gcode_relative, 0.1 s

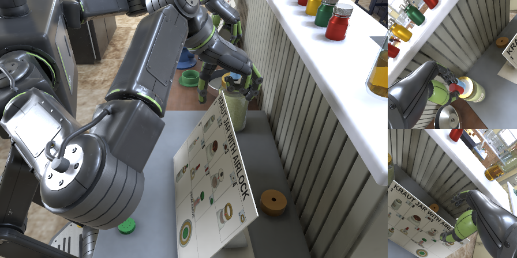R 426 -269 1195, 0 0 -100, 100 -5 0, 80, tips 15 -1 124, 24 94 126, 6 94 125, -10 40 66, -21 39 59. L 555 97 1133, 0 0 -100, -83 55 0, 16, tips 15 -31 124, 24 -61 125, 6 -63 125, -10 -43 56, -22 -42 51. Base. Camera 228 -754 1540, 20 74 -64, 97 -26 0

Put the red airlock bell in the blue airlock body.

T1 G91 G1 X0.0 Y0.0 Z0.0 A0.0 B0.0 C0.0 S79.9
T2 G91 G1 X11.3 Y-1.5 Z-1.9 A-0.2 B0.0 C2.5 S0.9
